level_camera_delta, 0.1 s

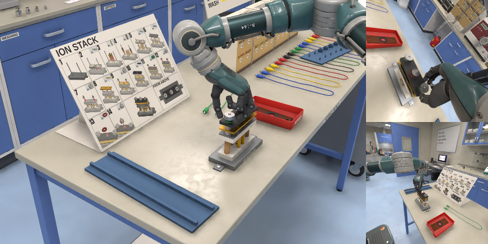R 115 491 892, -1 100 -1, 100 1 -4, 30, tips 14 24 125, 24 69 125, 6 69 125, -10 40 66, -22 39 58. Base. Camera 636, 0 50 87, 100 0 0

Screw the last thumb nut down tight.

R501500502502439500499t500500500i500500500m500500500r500500500l500500501 B500500500
